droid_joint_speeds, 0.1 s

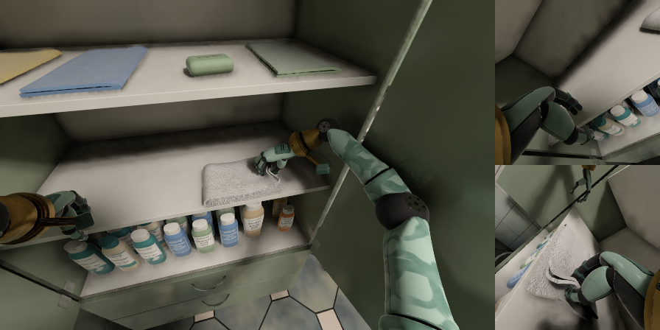R joints 99 40 94 55 -51 -71 -66, 510 -160 944, 19 16 -97, 24 95 20, 13, tips 12 25 105, 17 51 105, 3 51 105. L joints 146 62 62 117 84 83 -116, 402 252 993, 5 6 -100, -97 -24 -6, 38, tips 13 -14 105, 18 -64 106, 4 -65 105. Torso joints 584. Camera 136 -15 1332, 72 -17 -67, -23 -97 0

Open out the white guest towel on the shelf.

[0.01, -0.09, -0.01, -0.09, 0.00, 0.00, 0.00, 1.00, -0.001, 0.023, 0.001, 0.000, -0.013, 0.000, 0.000, -0.014, 0.001, 0.00, 0.01, 0.00, -0.01, 0.00, -0.01, -0.01, 0.53, 0.000, 0.000, 0.000, 0.000, 0.000, 0.000, 0.000, 0.000, 0.000, 0.000]
